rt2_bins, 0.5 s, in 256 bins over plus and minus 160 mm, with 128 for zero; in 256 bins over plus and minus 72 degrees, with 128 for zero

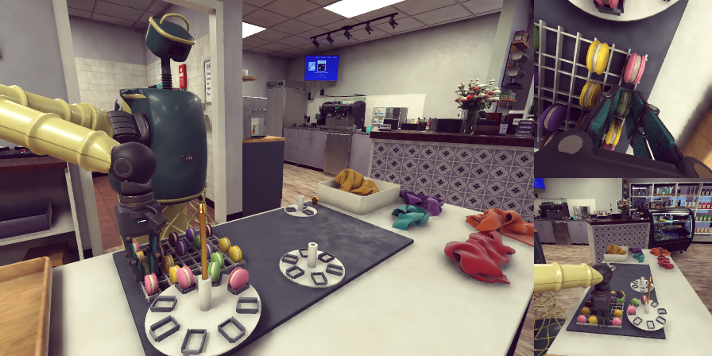R 652 -382 847, 0 0 -100, -16 -99 0, 21. Camera 1190 -568 1180, -66 71 -24, 73 68 2

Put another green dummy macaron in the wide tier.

0 146 120 166 128 128 121 255
